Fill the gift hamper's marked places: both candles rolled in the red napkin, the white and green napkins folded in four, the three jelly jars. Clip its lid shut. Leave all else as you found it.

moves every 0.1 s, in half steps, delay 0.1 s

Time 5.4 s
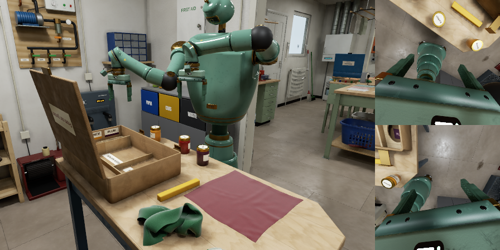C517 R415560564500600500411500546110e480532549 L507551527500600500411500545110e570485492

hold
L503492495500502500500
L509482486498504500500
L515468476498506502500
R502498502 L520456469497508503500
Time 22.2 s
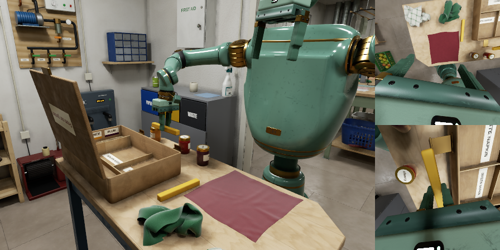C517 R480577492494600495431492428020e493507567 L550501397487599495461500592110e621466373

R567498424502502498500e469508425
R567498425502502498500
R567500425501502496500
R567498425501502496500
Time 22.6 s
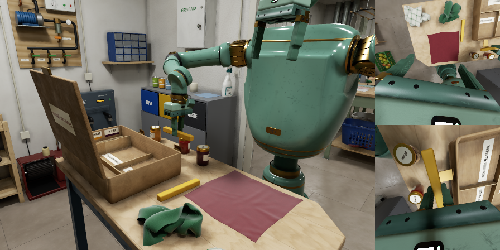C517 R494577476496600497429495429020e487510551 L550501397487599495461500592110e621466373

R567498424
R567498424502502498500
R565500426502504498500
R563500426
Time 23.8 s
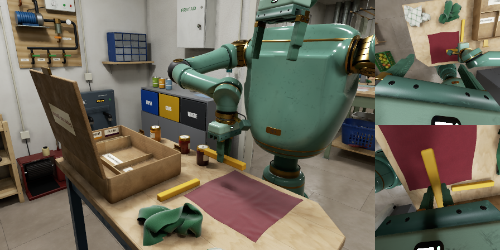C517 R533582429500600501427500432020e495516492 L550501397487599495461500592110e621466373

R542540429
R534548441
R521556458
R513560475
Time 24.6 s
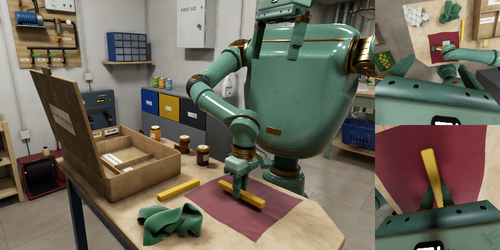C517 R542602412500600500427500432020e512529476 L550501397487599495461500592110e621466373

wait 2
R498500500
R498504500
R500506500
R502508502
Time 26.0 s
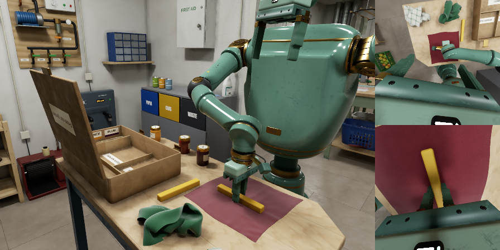C517 R542605412499600500427499432020e514531476 L550501397487599495461500592110e621466373

hold
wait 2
R500500502500500500518
hold
hold
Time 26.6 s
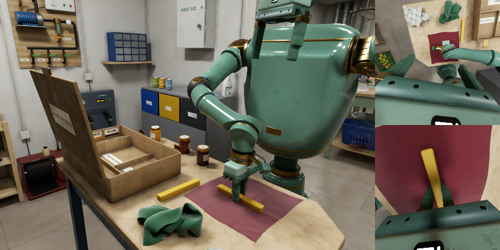C517 R542605412500600500427500432022e514531476 L550501397487599495461500592110e621466373

hold
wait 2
R502492500500500500483
R502478500
R500462502
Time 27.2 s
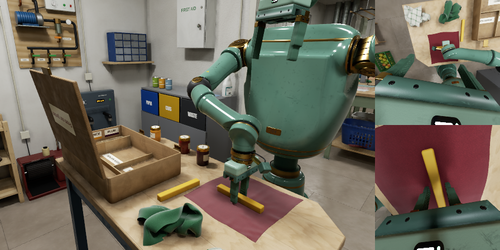C517 R542604412500600500427500432024e513531476 L550501397487599495461500592110e621466373

R497452503500502500516
R493452504500506500523
R486456503500514500500
R479468507500522500500
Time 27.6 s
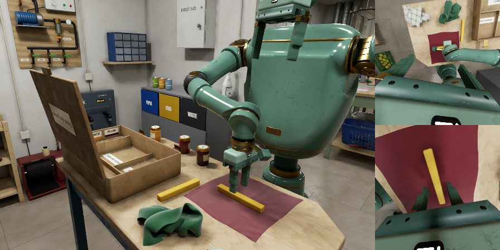C517 R541595413499600499425499434044e510526477 L550501397487599495461500592110e621466373

R471482509500532498500
R467492509500536498500
R465498508502538500500
R465500508502538500500
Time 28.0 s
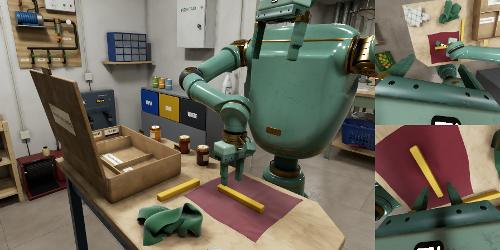C517 R535591414500600499412500453044e506523479 L550501397487599495461500592110e621466373

R463502510500538500500
R463500510500536500500
R463500510500536500500
R465500510500538500500
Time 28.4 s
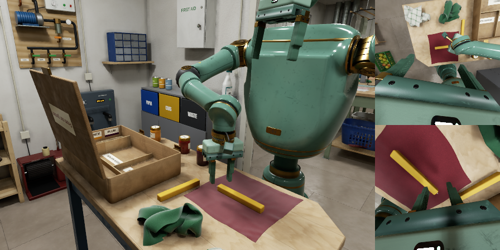C517 R527592416500600500402500479044e503522482 L550501397487599495461500592110e621466373

R465500510500538500500
R463500510500536500500
R463502510500536500500
R463502510500538500500
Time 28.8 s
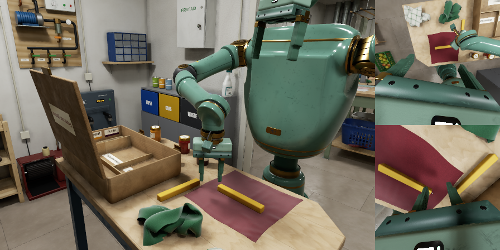C517 R519592418500600500400500506044e500521486 L550501397487599495461500592110e621466373

R465500510500538500500
R466500512500538500500
R465500510500536500500
R463500510500536500500
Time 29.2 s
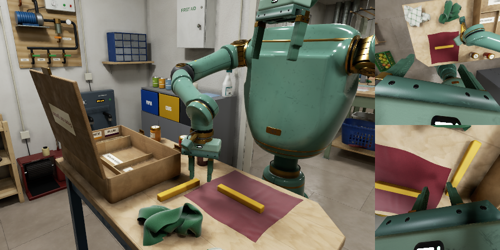C517 R512592420500600500406500534044e497520489 L550501397487599495461500592110e621466373

R463500510500538500500
R465500510500538500500
R465500508500536500500
R467500507500536500500
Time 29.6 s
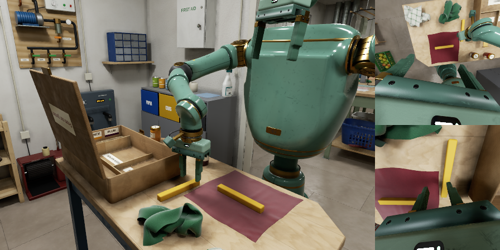C517 R504592422500600500418501558044e496519492 L550501397487599495461500592110e621466373

R469500507500532500500
R471500509500528500500
R477498507500522500500
R485498505500516500500
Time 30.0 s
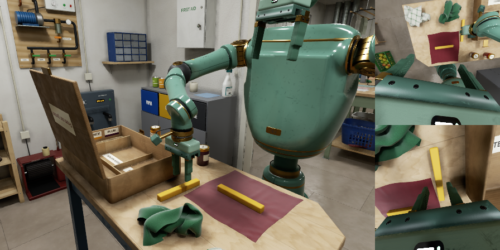C517 R498593424501600500433501575044e494518493 L550501397487599495461500592110e621466373

hold
R500500500
hold
hold
hold
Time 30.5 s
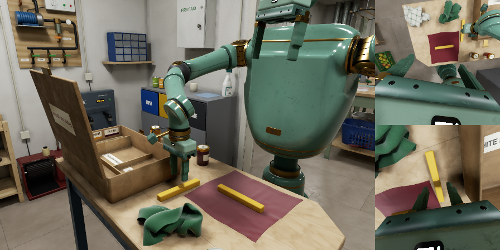C517 R496593424501600500437501578044e494518494 L550501397487599495461500592110e621466373

hold
R502498502
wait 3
R500506500
R500514498500500502503
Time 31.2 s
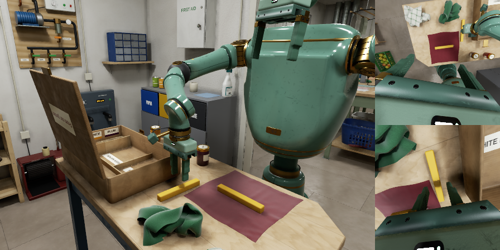C517 R497593424501600500437501578044e494518494 L550501397487599495461500592110e621466373

R502524498
R502532498500500500494
R500538498
R500536498
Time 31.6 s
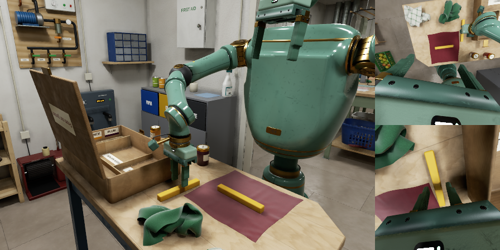C517 R497598424500600500437500578041e496521493 L550501397487599495461500592110e621466373

R500528498
R500518498498500502500
hold
hold
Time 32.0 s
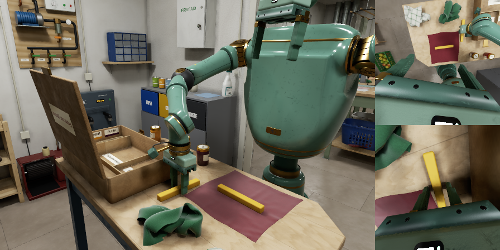C517 R496604423500600500437500578041e498525491 L550501397487599495461500592110e621466373

R500500500
R500500500500500500470
hold
hold
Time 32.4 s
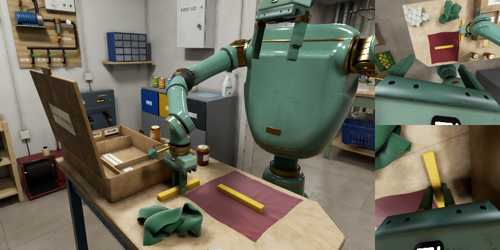C517 R496604423500600500437500578020e498525491 L550501397487599495461500592110e621466373

hold
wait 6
R500484502
R502468502
R504452501
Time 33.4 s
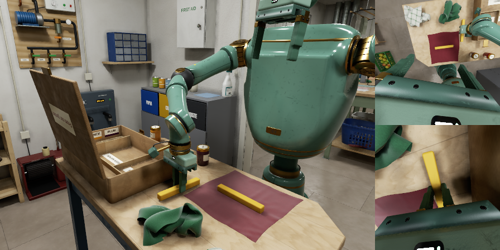C517 R496602423499600499437500578020e497524492 L550501397487599495461500592110e621466373

R508446500
R512448497502492500500
R518458496502482500500
R525472492502472500500
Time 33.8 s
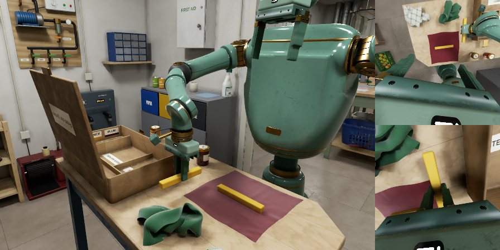C517 R498592423499600500434500575020e495519493 L550501397487599495461500592110e621466373

R531482491500466500500
R535490490500462500500
R534494488500462500500
R534496488500464498500
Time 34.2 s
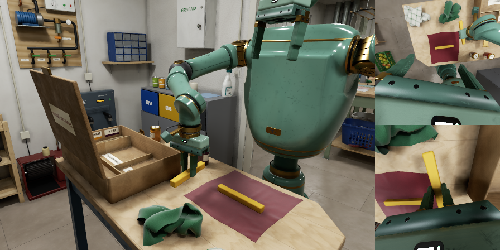C517 R505589421499600500417499556020e495517491 L550501397487599495461500592110e621466373

R534496488500464498500e509496484
R536496488500462500500
R536496488500462500500
R536496488500464500500
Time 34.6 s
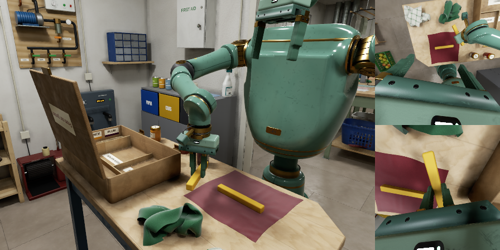C517 R513588418500600500404500529020e498517487 L550501397487599495461500592110e621466373

R534496488500464500500
R534496488500462500500
R534496488500462500500
R532496489500464500500
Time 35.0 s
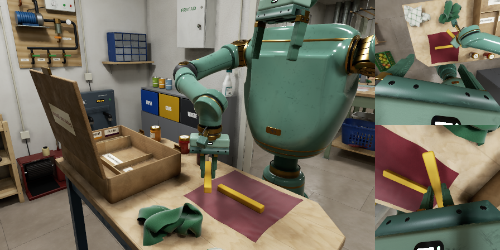C517 R519588415500600500400500505020e500518484 L550501397487599495461500592110e621466373

R532498489500464500500
R533502491500462500500
R533502491500462500500
R533504491500464500500
